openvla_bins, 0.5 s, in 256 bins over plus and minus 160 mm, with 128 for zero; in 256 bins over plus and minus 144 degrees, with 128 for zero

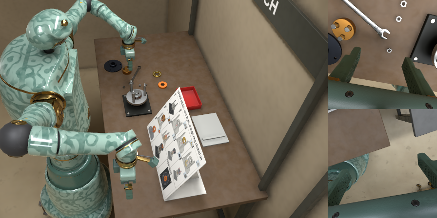R -120 243 1082, -4 67 74, 11 74 -66, 110. L -190 -249 1755, -5 67 74, 21 73 -65, 69. Base. Camera 1290, 5 -67 -74

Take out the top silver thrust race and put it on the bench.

128 128 128 128 128 128 255 151 162 50 128 128 128 159 128 128 128
